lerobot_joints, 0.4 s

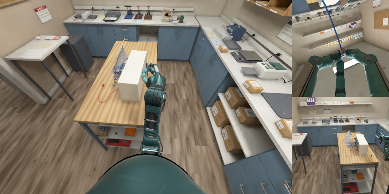R joints 6 24 134 -9 -94 -50, 616 -21 448, 97 26 0, -19 70 69, 12, tips 0 -6 151, 17 10 155, -14 8 153. Torso joints 831. Base. Head 0 50. Camera 108 0 822, 64 0 -77, 0 -100 0
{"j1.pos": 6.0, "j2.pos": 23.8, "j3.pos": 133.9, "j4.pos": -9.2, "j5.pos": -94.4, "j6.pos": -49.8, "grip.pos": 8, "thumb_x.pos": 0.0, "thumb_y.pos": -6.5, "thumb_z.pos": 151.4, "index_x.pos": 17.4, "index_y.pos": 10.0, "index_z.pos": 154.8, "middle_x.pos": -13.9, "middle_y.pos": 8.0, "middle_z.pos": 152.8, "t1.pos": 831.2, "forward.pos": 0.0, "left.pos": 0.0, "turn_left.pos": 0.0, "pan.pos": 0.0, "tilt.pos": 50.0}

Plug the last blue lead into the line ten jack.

{"j1.pos": 6.0, "j2.pos": 23.8, "j3.pos": 133.9, "j4.pos": -9.2, "j5.pos": -94.3, "j6.pos": -49.8, "grip.pos": 0, "thumb_x.pos": 0.0, "thumb_y.pos": 3.0, "thumb_z.pos": 146.3, "index_x.pos": 2.6, "index_y.pos": 1.6, "index_z.pos": 147.7, "middle_x.pos": -14.2, "middle_y.pos": 7.6, "middle_z.pos": 152.9, "t1.pos": 831.2, "forward.pos": 0.2, "left.pos": 0.0, "turn_left.pos": 0.0, "pan.pos": 0.0, "tilt.pos": 50.0}
